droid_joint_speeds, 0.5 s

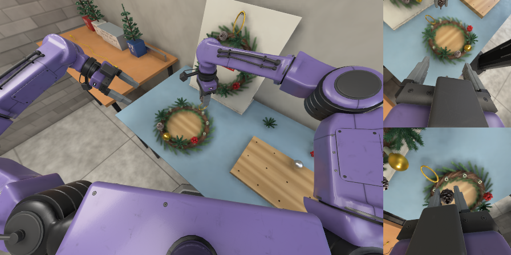R joints 111 9 71 74 -34 -99 156, 531 6 132, -2 -1 -100, -91 -42 3, 33. L joints 115 82 74 102 -14 -97 -39, 462 297 206, 2 -70 -71, -100 -3 1, 84. Torso joints 629. Base. Camera 118 9 569, 51 7 -86, 13 -99 0

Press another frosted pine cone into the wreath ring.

[-0.25, -0.39, -0.07, -0.58, -0.06, 0.07, -0.19, 0.73, 0.00, 0.00, 0.00, 0.00, 0.00, 0.00, 0.00, 0.10, 0.000, 0.000, 0.000, 0.000]
